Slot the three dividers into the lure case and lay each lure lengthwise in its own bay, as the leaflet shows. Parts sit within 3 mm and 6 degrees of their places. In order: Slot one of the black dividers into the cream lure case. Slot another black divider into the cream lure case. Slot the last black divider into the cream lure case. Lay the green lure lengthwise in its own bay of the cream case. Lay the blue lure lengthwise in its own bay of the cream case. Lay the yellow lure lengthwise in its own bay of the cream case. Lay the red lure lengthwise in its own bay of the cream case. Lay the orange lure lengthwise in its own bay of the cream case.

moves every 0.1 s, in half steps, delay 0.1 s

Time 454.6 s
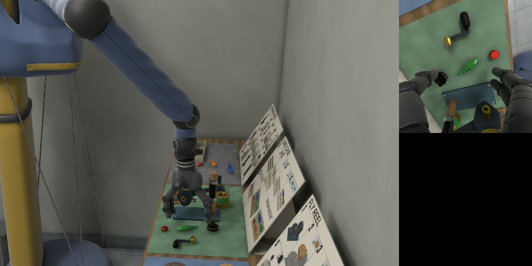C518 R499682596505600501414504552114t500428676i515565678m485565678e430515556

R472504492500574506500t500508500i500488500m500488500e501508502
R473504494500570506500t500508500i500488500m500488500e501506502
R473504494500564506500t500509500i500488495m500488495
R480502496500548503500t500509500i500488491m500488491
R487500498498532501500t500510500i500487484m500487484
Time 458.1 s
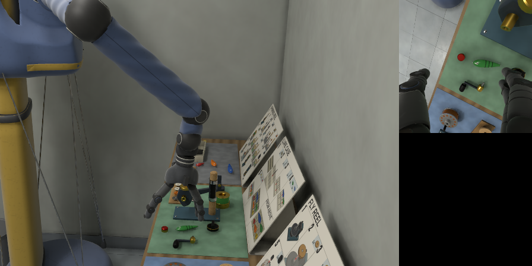C518 R490676588485599495593516534152t500408676i515590678m485590678e430516557

hold
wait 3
R493508514
R491520524499500498500
R492532521
R494540511
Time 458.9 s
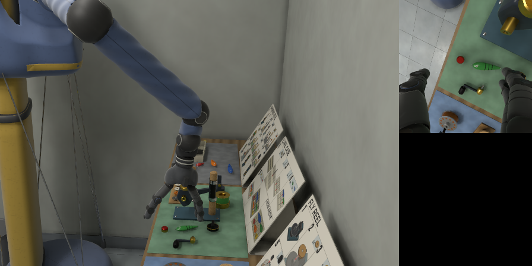C518 R489679590485599494593516533152t500408676i515590678m485590678e432518557

R497538505
R496528501e520514514
R486514499
R476500494
R465496488
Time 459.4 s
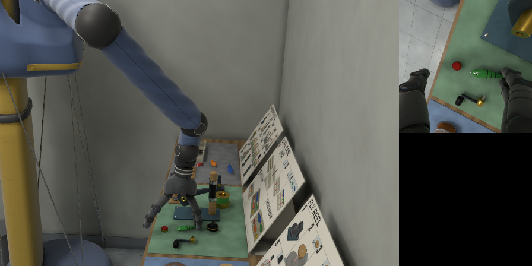C518 R487688591485599494593516533152t500408676i515590678m485590678e435521559

R465496488
R472496492
R482494495
R496484501
R504472505
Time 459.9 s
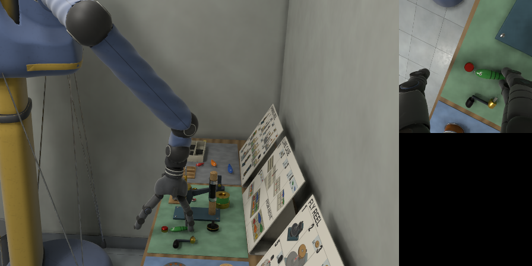C518 R481687588485599494593516534152t500408676i515590678m485590678e430519557

R507458505
R501454502
R498466501
hold
hold
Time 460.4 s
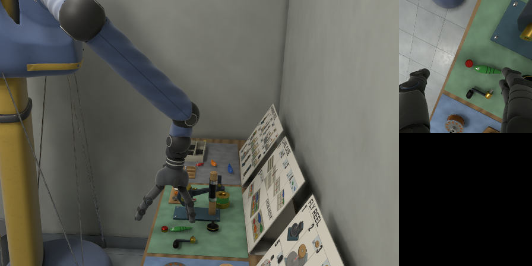C518 R482679589486599494593516534152t500408676i515590678m485590678e427516555

R498498501
R498494501500498500500t500505500i500496500m500496500
R504482505503486497500t500513500i500488500m500488500
R511468506506474495500i500488500m500488500
R515458508508456493500t500510500i500489500m500489500
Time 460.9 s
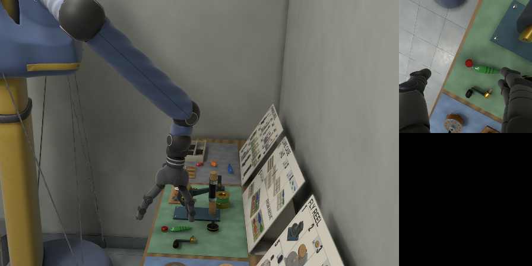C518 R483677589487599495590514540143t500417677i515582679m485582679e425514554

R519458510510442494500t500507500i500489500m500489500
R518468508509432495500t500506500i500489500m500489500
R514482507507428496500t500506500i500489500m500489500
R514494507507428496500t500506500i500489500m500489500
R512500505507426496500t500507500i500489500m500489500
